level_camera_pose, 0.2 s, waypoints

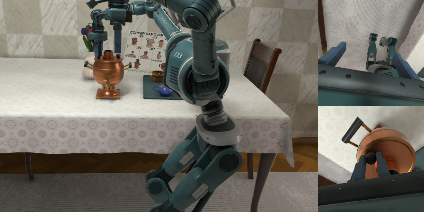R -313 442 1855, 1 100 0, 48 0 88, 24. L -125 235 1122, 0 100 0, -10 0 100, 110. Base. Camera 1466, 2 37 93, 100 -5 0
R422611714501600500548500588024 L469559531500600500490500600110 B500500500

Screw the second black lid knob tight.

R422610714501600500548500588039
